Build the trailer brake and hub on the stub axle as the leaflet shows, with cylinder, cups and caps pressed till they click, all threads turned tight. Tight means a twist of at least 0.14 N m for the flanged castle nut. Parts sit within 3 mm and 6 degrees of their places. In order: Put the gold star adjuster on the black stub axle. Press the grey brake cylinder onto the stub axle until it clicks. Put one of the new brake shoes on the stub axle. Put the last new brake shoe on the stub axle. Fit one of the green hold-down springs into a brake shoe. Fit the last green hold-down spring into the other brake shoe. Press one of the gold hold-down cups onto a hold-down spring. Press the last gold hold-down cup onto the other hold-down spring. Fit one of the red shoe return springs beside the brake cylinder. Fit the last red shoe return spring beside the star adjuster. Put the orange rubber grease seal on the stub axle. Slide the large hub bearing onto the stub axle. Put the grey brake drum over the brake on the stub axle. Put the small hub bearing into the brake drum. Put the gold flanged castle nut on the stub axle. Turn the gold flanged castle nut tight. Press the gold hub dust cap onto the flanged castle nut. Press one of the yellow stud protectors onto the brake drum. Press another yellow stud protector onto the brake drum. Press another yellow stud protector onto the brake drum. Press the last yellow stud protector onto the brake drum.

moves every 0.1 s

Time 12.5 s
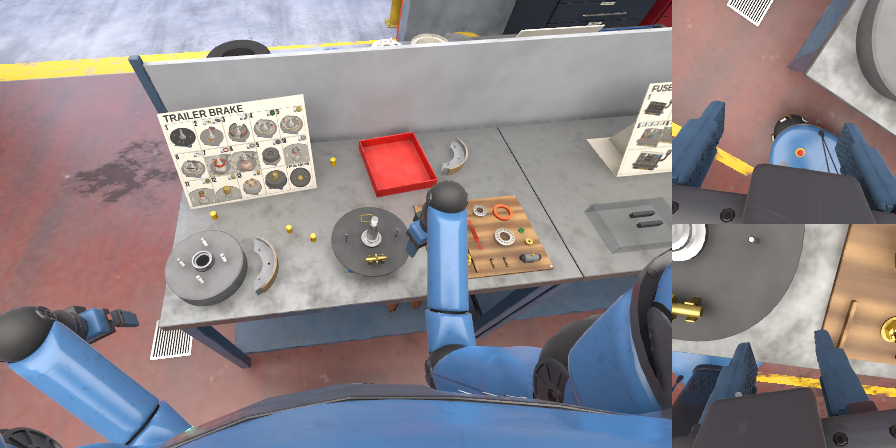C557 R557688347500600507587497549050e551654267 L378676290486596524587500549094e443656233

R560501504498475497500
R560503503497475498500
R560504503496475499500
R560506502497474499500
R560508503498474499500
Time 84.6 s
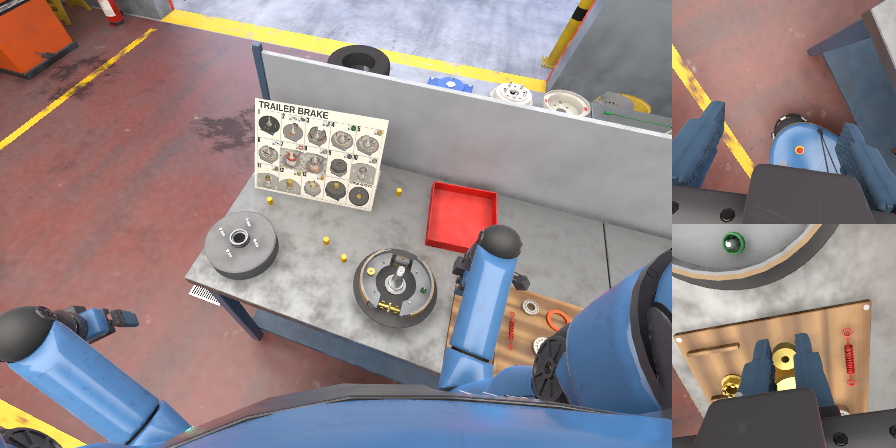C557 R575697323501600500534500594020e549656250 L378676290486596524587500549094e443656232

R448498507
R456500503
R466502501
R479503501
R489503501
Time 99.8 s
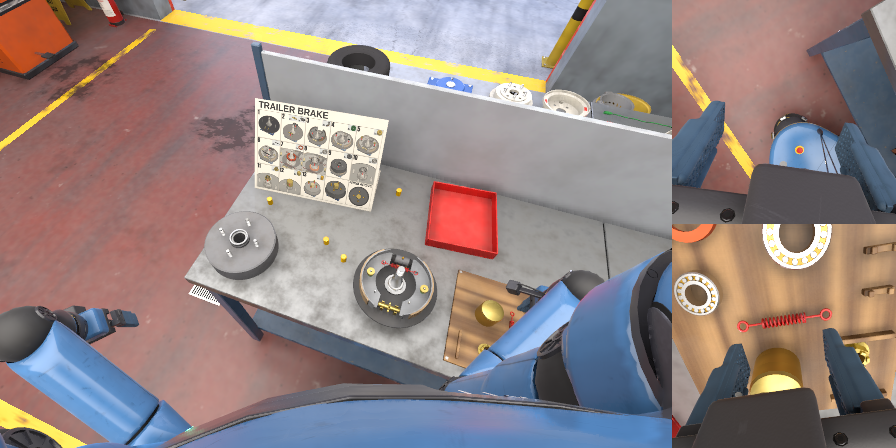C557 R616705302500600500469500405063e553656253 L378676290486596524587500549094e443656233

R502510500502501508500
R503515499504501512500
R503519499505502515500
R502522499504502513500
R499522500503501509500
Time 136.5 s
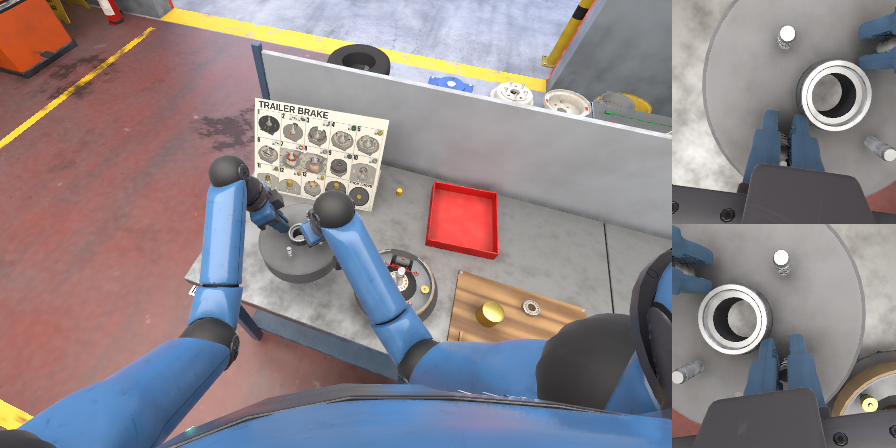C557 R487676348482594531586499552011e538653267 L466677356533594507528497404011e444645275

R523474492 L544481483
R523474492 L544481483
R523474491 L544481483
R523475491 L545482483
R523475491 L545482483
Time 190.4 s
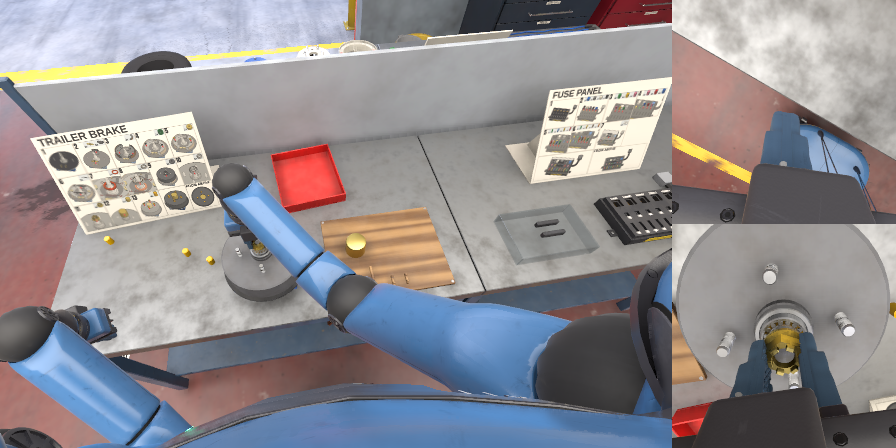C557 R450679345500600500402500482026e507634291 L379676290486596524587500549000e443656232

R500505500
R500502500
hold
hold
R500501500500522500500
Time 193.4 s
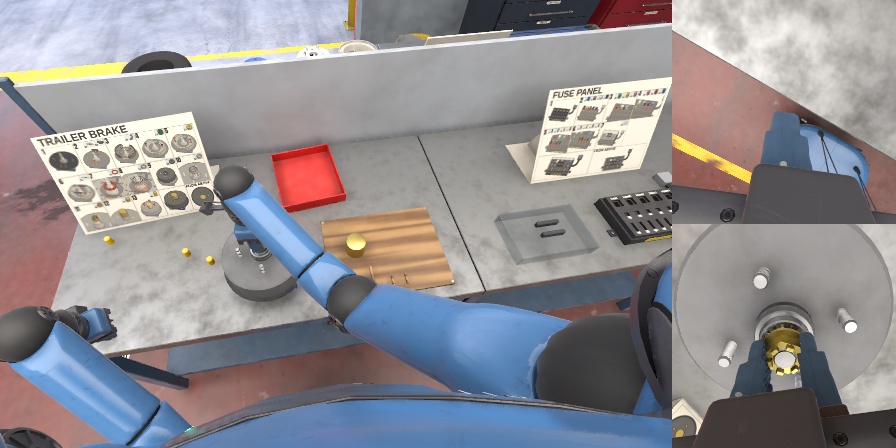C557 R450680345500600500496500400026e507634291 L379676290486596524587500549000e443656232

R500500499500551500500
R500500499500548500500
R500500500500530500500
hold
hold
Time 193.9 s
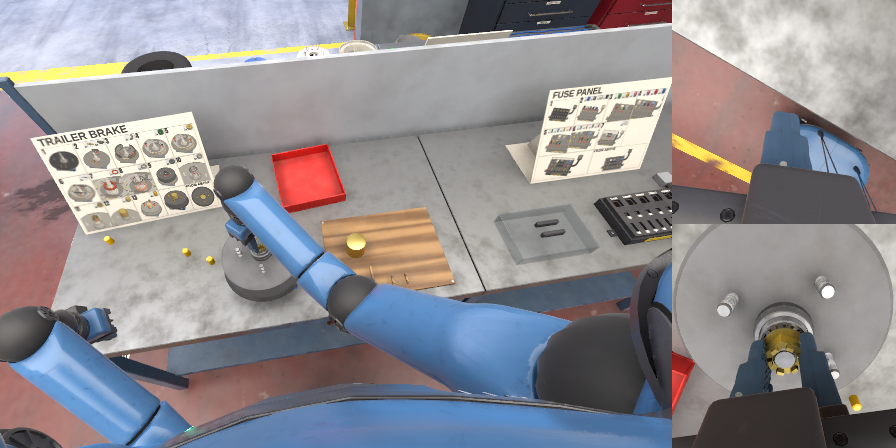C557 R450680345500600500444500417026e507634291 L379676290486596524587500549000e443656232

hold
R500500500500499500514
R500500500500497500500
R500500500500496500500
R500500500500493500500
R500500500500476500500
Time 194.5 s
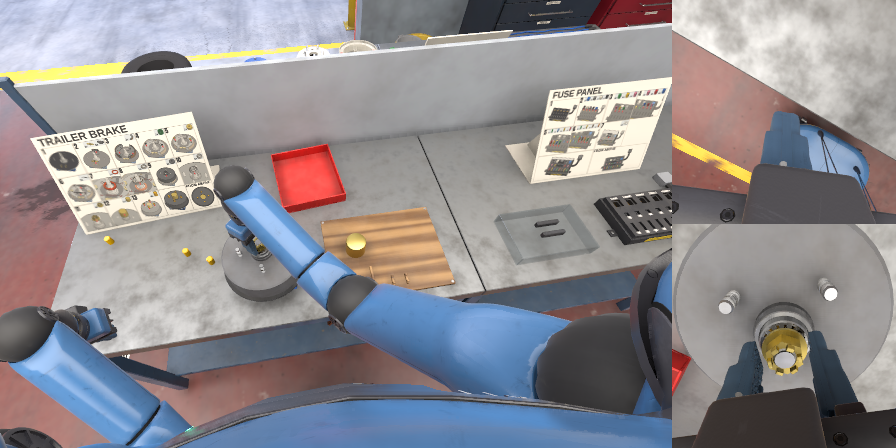C557 R450680345500600500449500414040e507634291 L379676290486596524587500549000e444656232

R500499500500458500500
R500499500500450500500
R500499499500448500500
R500500499500448500500
R500500500500448500500
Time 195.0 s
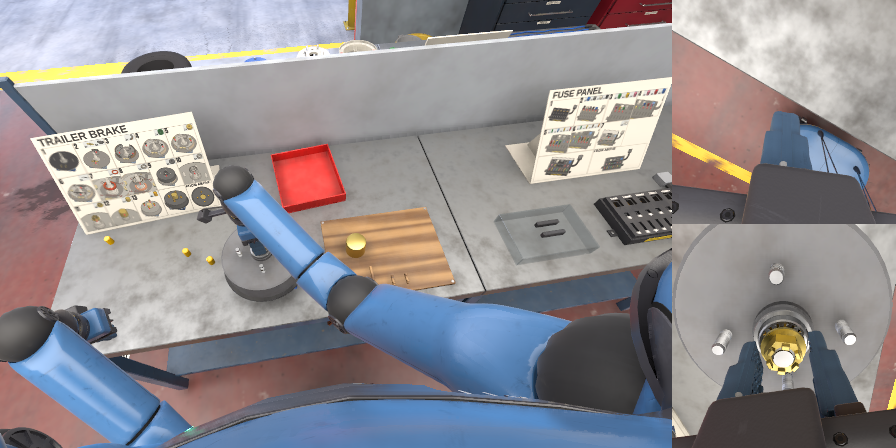C557 R450680345500600500537500407040e507634291 L379676290486596524587500549000e444656232

R500500500500448500500
R500500500500448500500
R500500500499448500500
R500500500499448500500
R500499500500448500500
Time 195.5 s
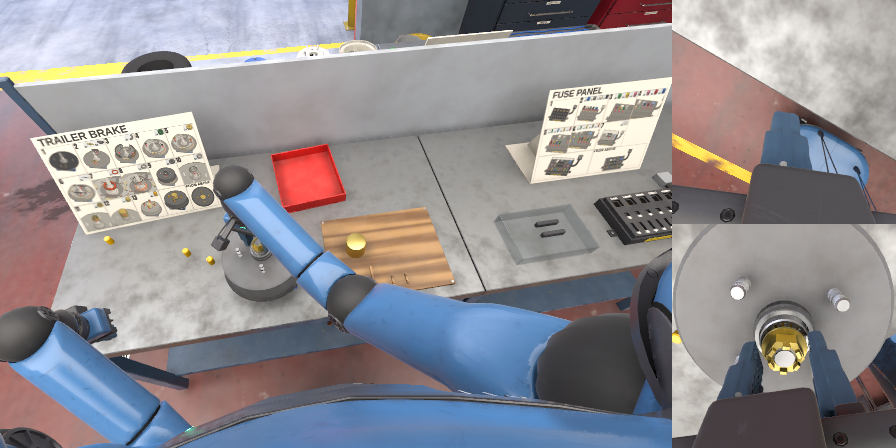C557 R450680345500600500596500471040e507634291 L379676290486596524587500549000e444656232

R501500500500448500500
R500500499500448500500
R500500500500448500500
R500499500500448500500
R500499500500448500500
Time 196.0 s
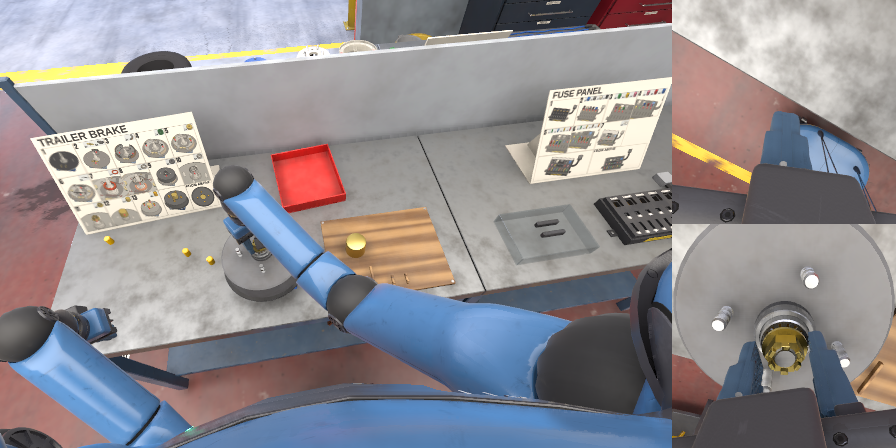C557 R450680345500600500569500572040e507634291 L379676290486596524587500549000e444656232

R500500500500448500500
R500500500500448500500
R501500500500449500500
R501499500500449500500
R500500500500448500500
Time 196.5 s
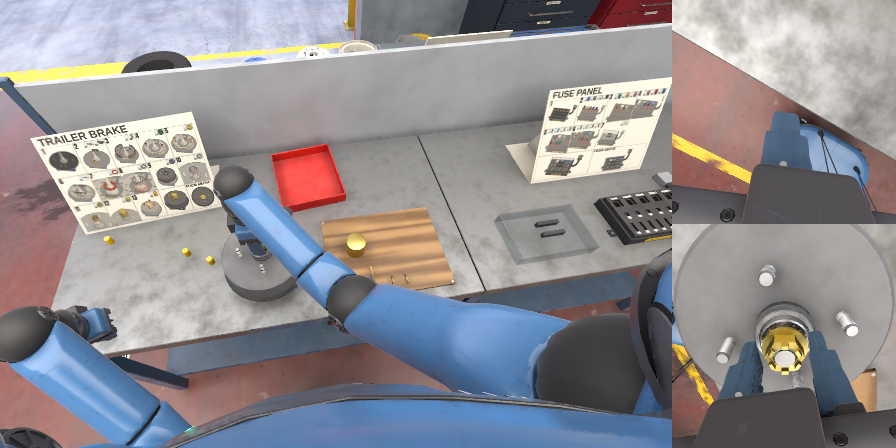C557 R450680345500600500478500597040e507634291 L379676290486596524587500549000e444656232

R500500500500448500500
R500500499500448500500
R500499499500448500500
R500499500500448500500
R500500500500452500476
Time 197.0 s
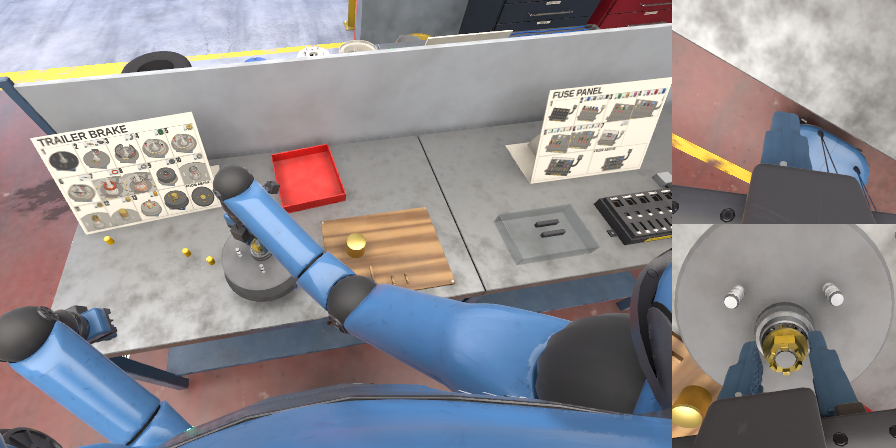C557 R450680345500600500406500534040e507634291 L379676290486596524587500549000e444656232

R500500500500472500500
hold
R500500500500502500500
R500500500500507500500
R500500500500524500500
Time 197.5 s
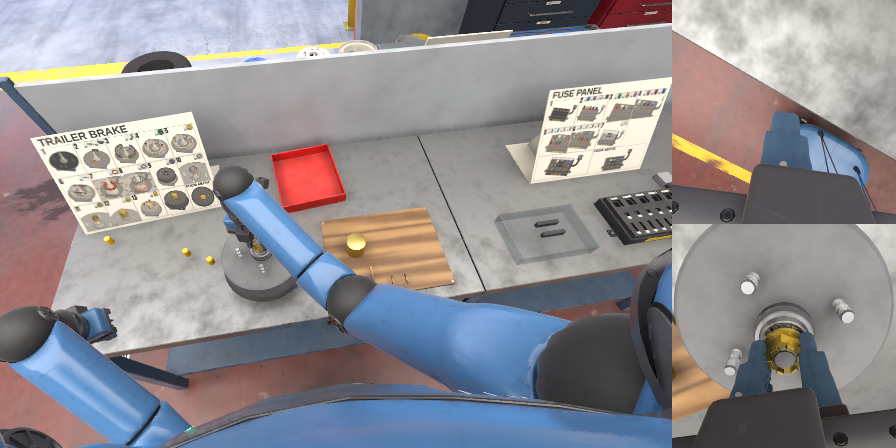C557 R450680345500600500401500514026e507634291 L379676290486596524587500549000e444656232

R500500500500543500500
R500500500500551500500
R501500500500552500500
R501500500500552500500
R501500500500552500500
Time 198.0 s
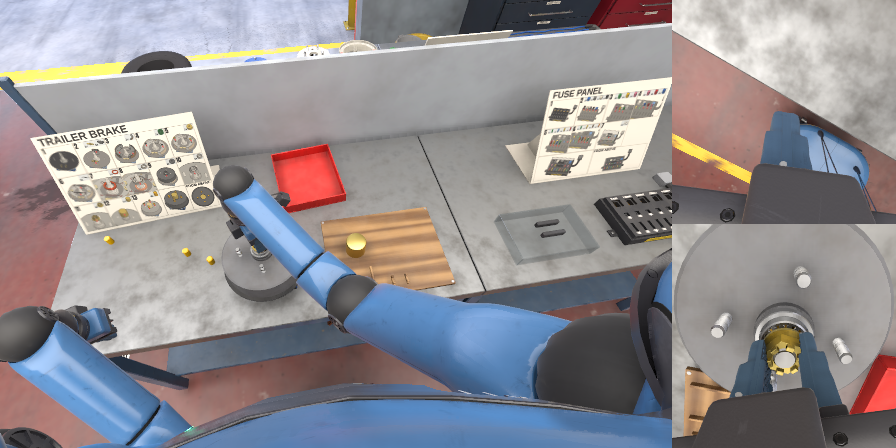C557 R450680345500600500451500587026e507634291 L379676290486596524587500549000e444656232

R501500500500552500500
R501500499500552500500
R501500499500552500500
R501500499500552500500
R501500499500552499500
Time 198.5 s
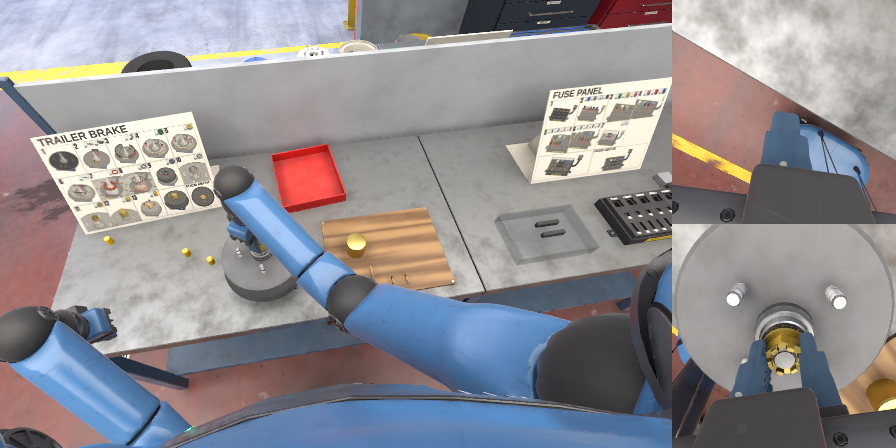C557 R450680345500600500547500588026e507634291 L379676290486596524587500549000e444656232

R501500499500552499500
R501500499500552500500
R501500499500552500500
R501500499500552500500
R500500499500552500500
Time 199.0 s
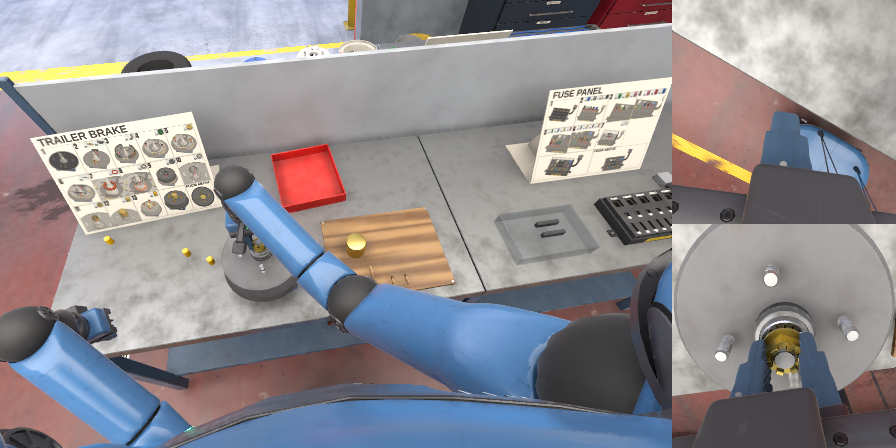C557 R450680345500600500600500509026e507634291 L379676290486596524587500549000e444656232

R500500499500552500500
R500500499500552500500
R500500499500552500500
R500500499500552500500
R500500499500552500500
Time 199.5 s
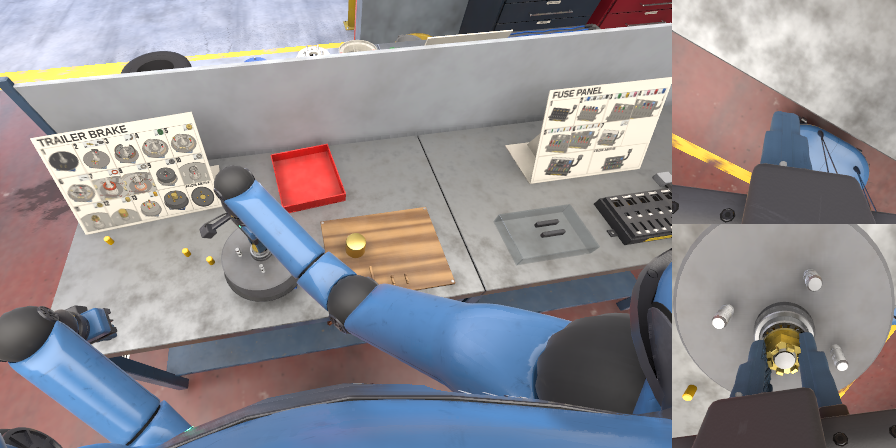C557 R450680345500600500561500421026e507634291 L379676290486596524587500549000e444656232

R500500499500552500500
R500500499500552500500
R500500499500552500500
R500500499500552500500
R500500499500548500500
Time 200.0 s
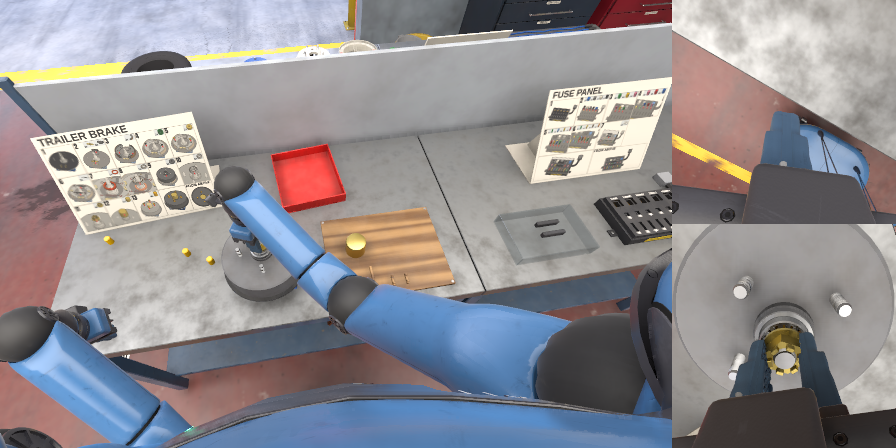C557 R450680345500600500467500406026e507635291 L379676290486596524587500549000e444656232

R500500500500530500500
hold
R500500500500502500500
hold
hold
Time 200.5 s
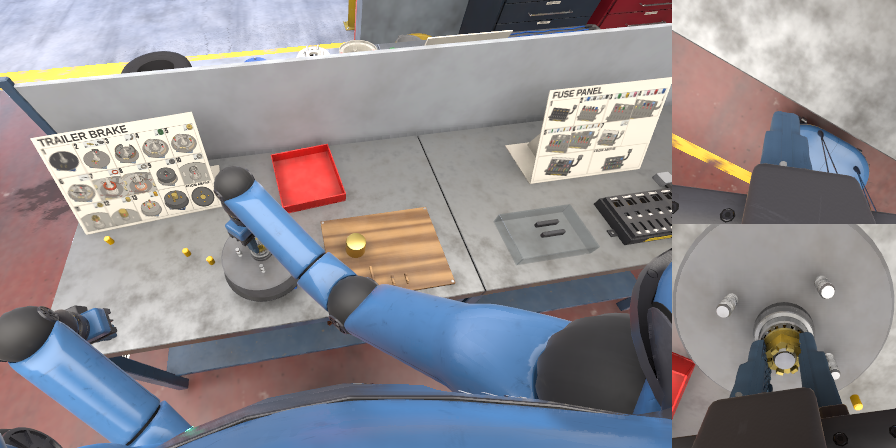C557 R450680345500600500443500418026e507635291 L379676290486596524587500549000e443656232

R500500500500498500515
R500500500500497500514
R500500500500497500500
R500500500500493500500
R500499500500475500500
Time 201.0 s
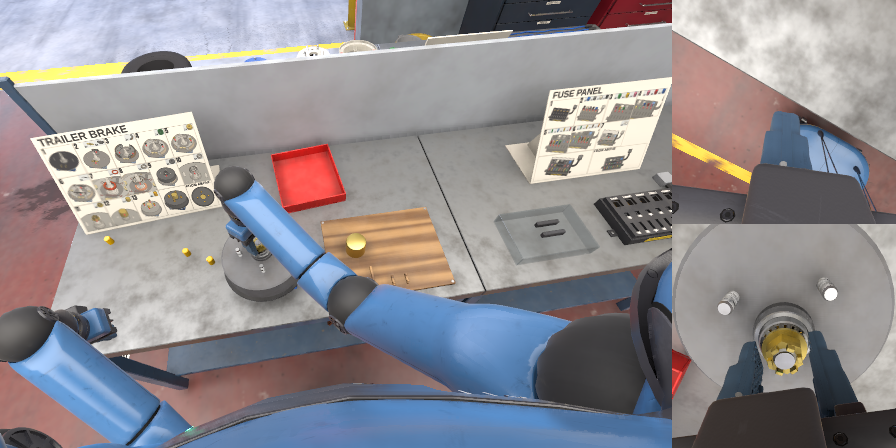C557 R450680345500600500449500414040e507635291 L379676290486596524587500549000e444656232

R500499500500457500500
R500499500500450500500
R500500499500449500500
R500500499500448500500
R500500500500448500500
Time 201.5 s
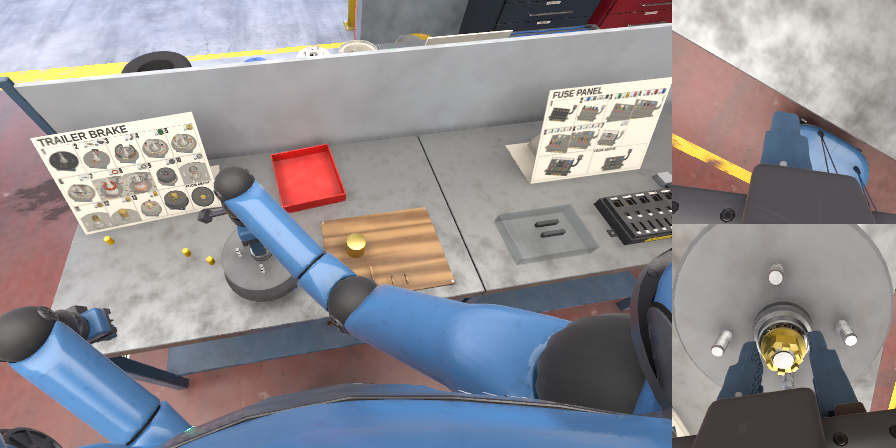C557 R450680345500600500537500407040e507635291 L379676290486596524587500549000e444656232

R500500500500448500500
R500499500500448500500
R500499500500448500500
R500500500500448500500
R501500500500448500500
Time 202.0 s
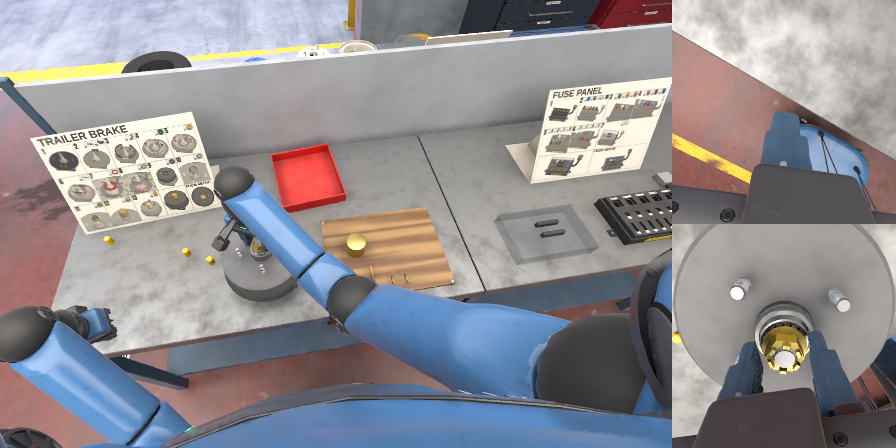C557 R450680345499600500598501480040e507634291 L379676290486596524587500549000e444656232

R501500500500448500500
R500500500500448499500
R500500500500448499500
R500499499500448500500
R500500499500448500500
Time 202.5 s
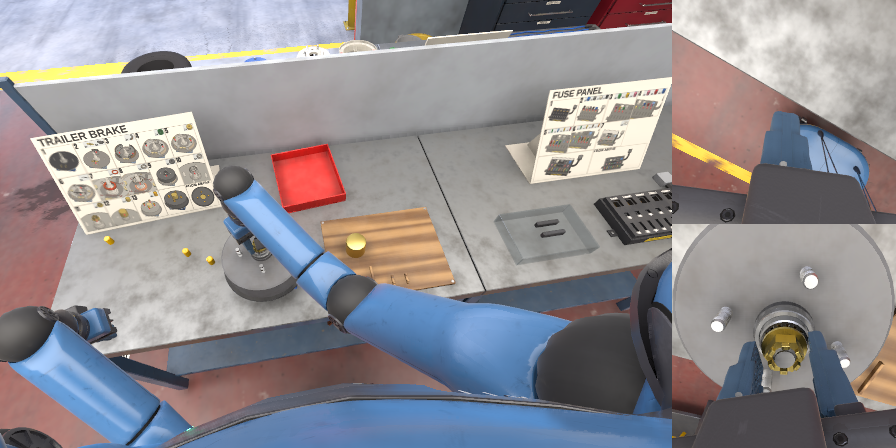C557 R450680345500600500569500572040e507634291 L379676290486596524587500549000e444656232

R500500500500448500500
R500499500500448500500
R500499500500449500500
R500500500500448500500
R500500500500448500500
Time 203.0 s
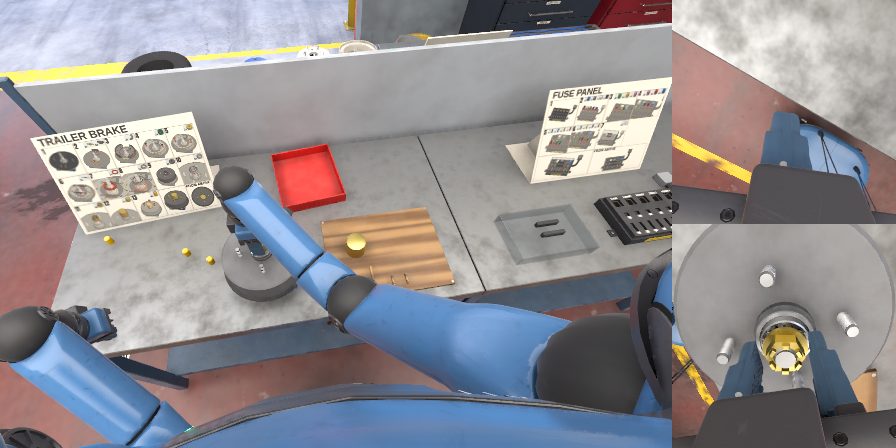C557 R450680345500600500477500597040e507634291 L379676290486596524587500549000e444656232

R500500500500448500500
R500500500500448500500
R500500500500448500500
R501500500500448500500
R501499500500452500476
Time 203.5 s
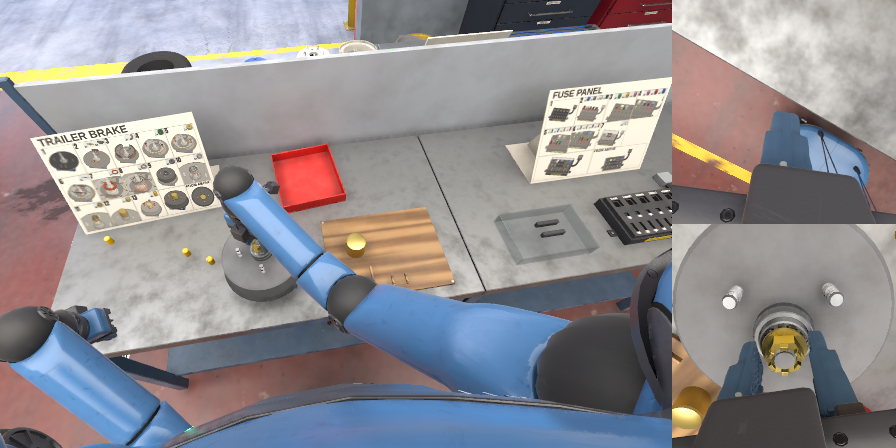C557 R450680345500600500406500534040e507634291 L379676290486596524587500549000e444656232

R500499500500472500500
R500500500500493500500
R500500499500502500500
R500500499500507500500
R500500499500524500500
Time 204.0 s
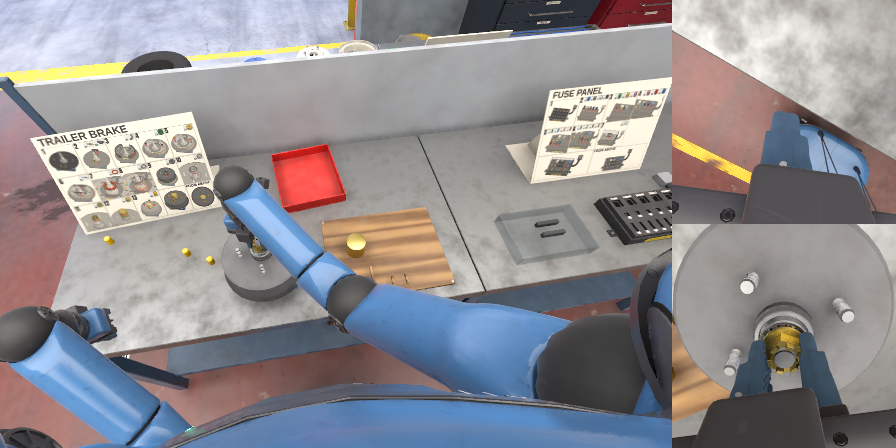C557 R450680345500600500401500515026e507634291 L379676290486596524587500549000e444656232

R500500499500543500500
R500500499500551500500
R500500499500551500500
R500500499500552500500
R500500499500552500500
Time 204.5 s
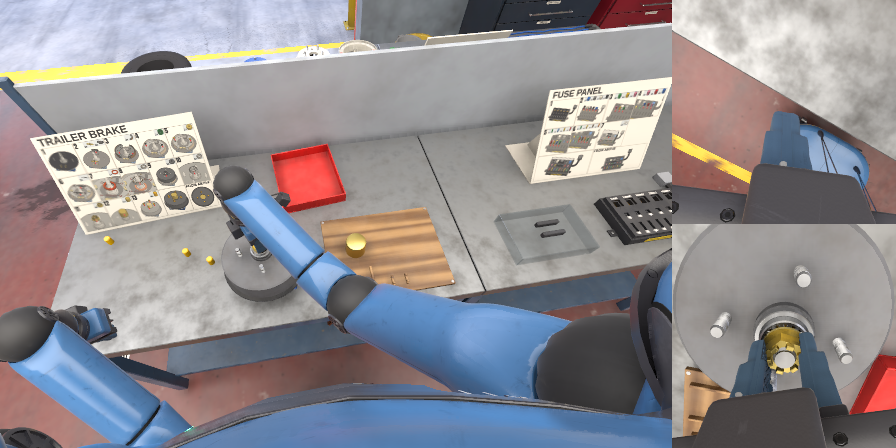C557 R450680345500600500451500587026e507634291 L379676290486596524587500549000e444656232

R500500499500552500500
R500500499500552500500
R500500499500552500500
R500500499500552500500
R500500499500552500500
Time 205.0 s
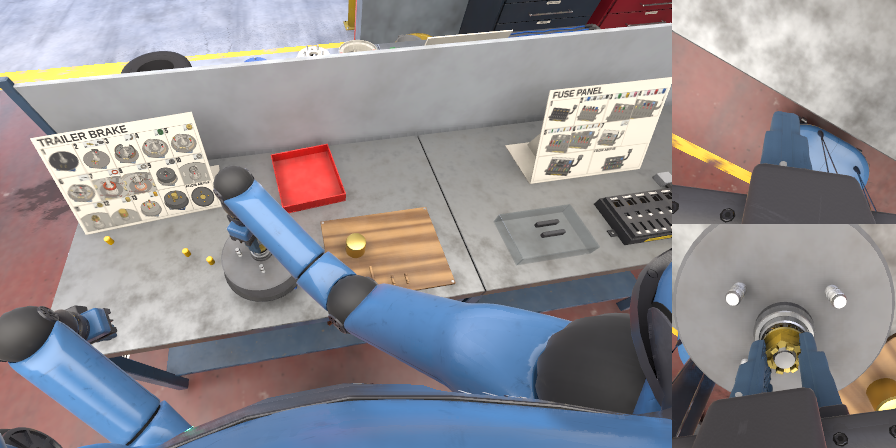C557 R450680345500600500547500588026e507634291 L379676290486596524587500549000e444656232

R500500499500552500500
R500500499500552500500
R500500499500552500500
R500500499500552500500
R500500499500552500500
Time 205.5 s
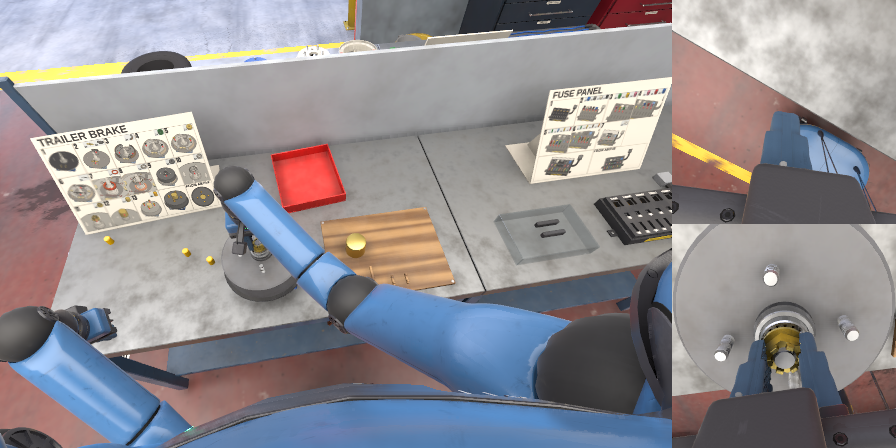C557 R450680345500600500600500509026e507634291 L379676290486596524587500549000e444656232

R500500499500552500500
R500500499500552500500
R500500499500552500500
R500500499500552500500
R500500499500552500500
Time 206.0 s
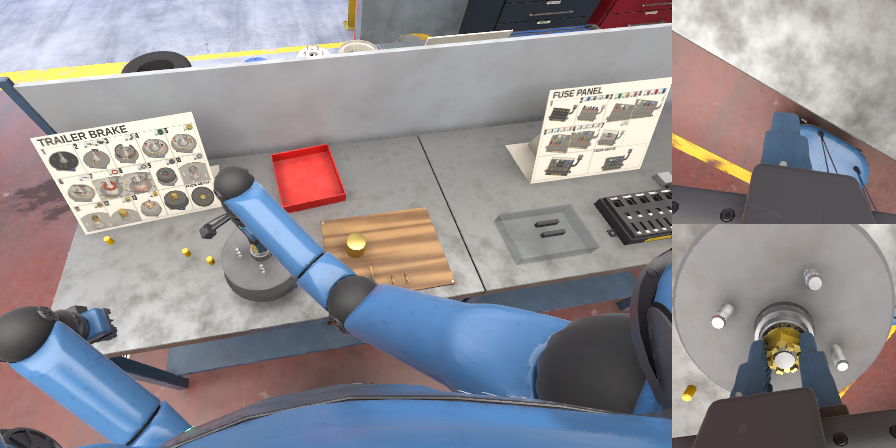C557 R450680345500600500561500421026e507634291 L379676290486596524587500549000e444656232

R500500499500552500500
R500500499500552500500
R500500499500551500500
R500500499500552500500
R500500499500548500500
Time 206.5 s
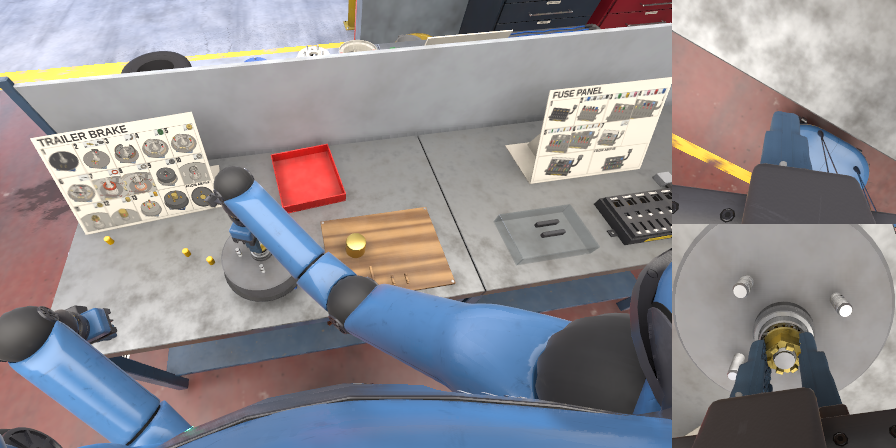C557 R450680345500600500467500405026e507634291 L379676290486596524587500549000e444656232

R500500499500530500500
hold
hold
R500500499500500500500
hold
R500500499500499500514
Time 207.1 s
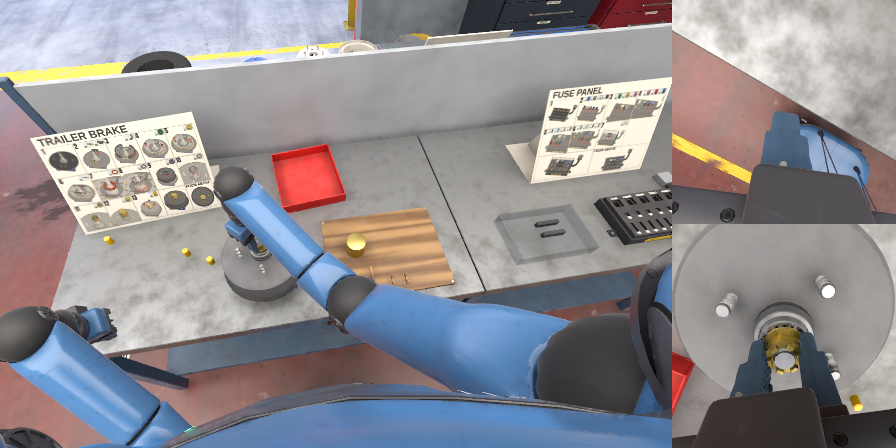C557 R450680345500600500443500418026e507634291 L379676290486596524587500549000e444656232

R500500499500498500500
R500500499500497500500
R500500499500496500500
R500500499500492500500
R500499500500475500500
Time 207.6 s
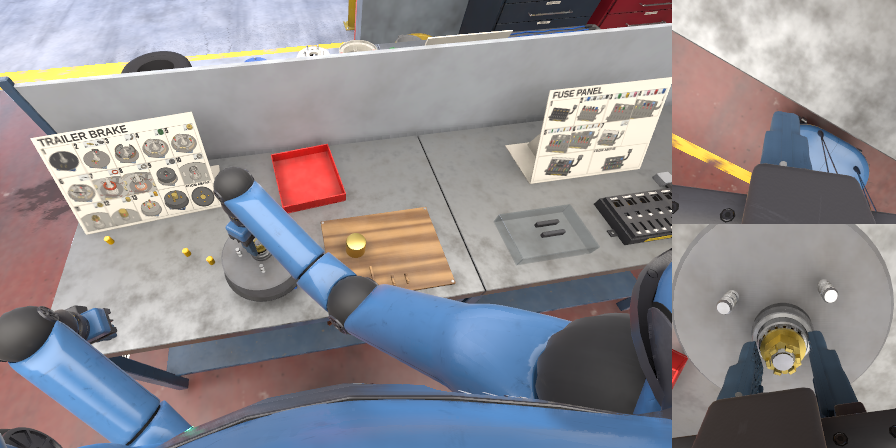C557 R450680345500600500449500414040e507635291 L379676290486596524587500549000e444656232

R500499501500457500500
R500500501500450500500
R501500500500449500500
R501500500500448500500
R500500500500448500500
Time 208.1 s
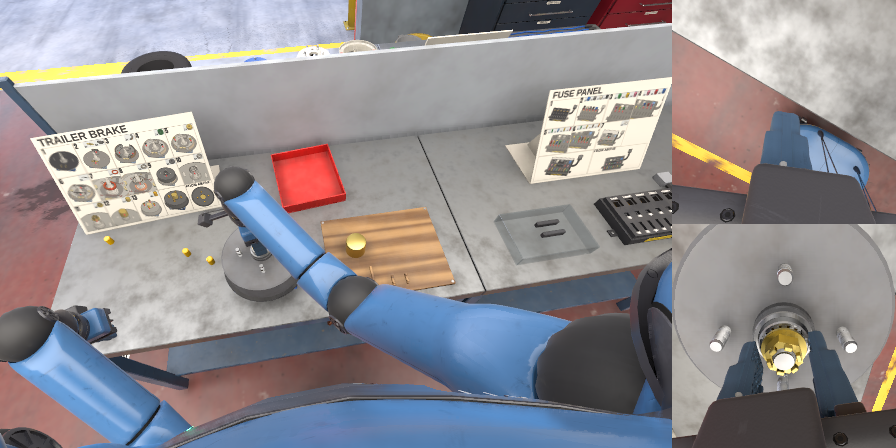C557 R450681345500600500546500411040e507635291 L379676290486596524587500549000e444656232

R500499500500448500500
R500499499499448500500
R500500499499448500500
R500500500500448500500
R500500500500448500500
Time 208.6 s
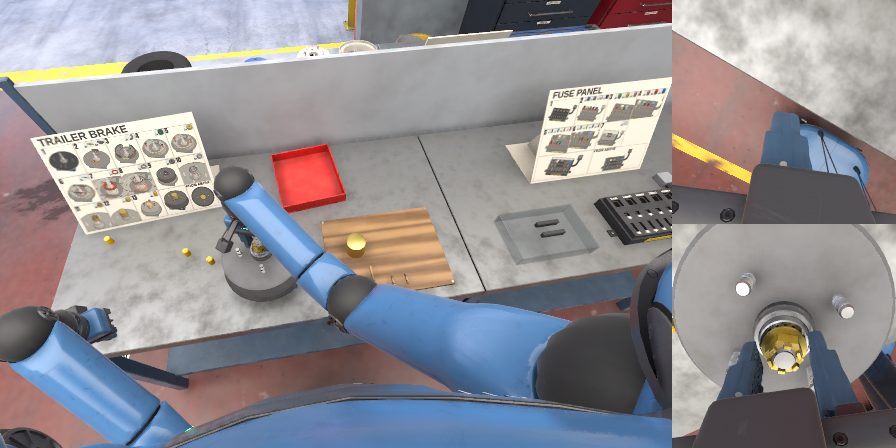C557 R450680345500600500600500491040e507634291 L379676290486596524587500549000e444656232

R500500500500448500500
R500499500500448500500
R501499500500448500500
R500500500500448500500
R500500500500449500500
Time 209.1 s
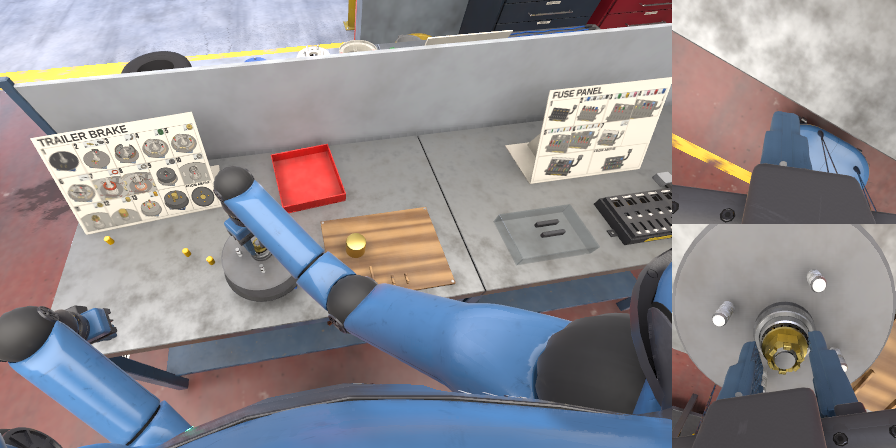C557 R450680345500600500562500579040e507634291 L379676290486596524587500549000e444656232

R500500500500448500500
R500500500500448500500
R500500499500448500500
R500499499500448500500
R501499500500448500500
